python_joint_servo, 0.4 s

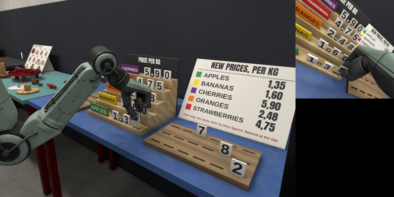R joints 17 7 130 18 -96 -18, 554 -59 83, 11 1 -99, 98 16 11, 0, tips 20 43 148, 23 64 150, 8 53 82, -13 49 72. Torso joints 558. Base. Camera 189 -633 369, 56 77 -31, 81 -58 2
arm.servo_j([0.296, 0.116, 2.278, 0.307, -1.679, -0.309])
arm.gripper.move(0.000)
arm.move_thumb(0.020, 0.043, 0.148)
arm.move_index(0.023, 0.064, 0.150)
arm.move_middle(0.008, 0.053, 0.082)
arm.move_ring(-0.013, 0.049, 0.072)
torso.move(0.558)
base.move(0.000, 0.000, 0.000)

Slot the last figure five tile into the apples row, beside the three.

arm.servo_j([0.296, 0.106, 2.269, 0.310, -1.662, -0.313])
arm.move_thumb(0.020, 0.047, 0.148)
arm.move_index(0.023, 0.060, 0.149)
arm.move_ring(-0.013, 0.049, 0.073)
